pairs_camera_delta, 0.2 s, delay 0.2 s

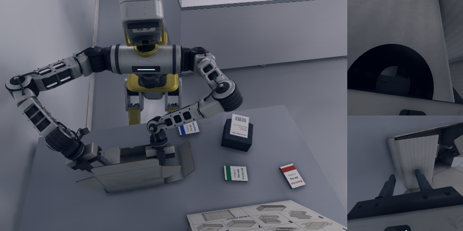R -274 201 814, 41 60 68, 90 -41 -18, 53. L -44 239 876, 10 97 24, 99 -13 11, 2. Base. Camera 887, 1 -57 -82

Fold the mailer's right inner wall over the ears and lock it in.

R: position x=+12 y=+21 z=+27 rotation rx=-8.1 ry=-5.2 rz=+6.4 grip=-18 | L: position x=+0 y=+2 z=+2 rotation rx=-0.8 ry=+0.1 rz=-0.2 grip=-2
